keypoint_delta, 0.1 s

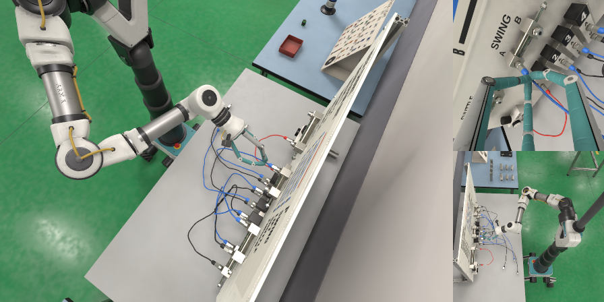R 144 754 288, 69 59 -43, -50 81 31, 0, tips 0 2 198, 7 3 199, -7 3 199. Base. Camera 1038, 2 92 39, 100 -2 0

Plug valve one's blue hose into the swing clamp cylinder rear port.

R502499499507491496494510503t500483502i506505501m494504501 B500500500
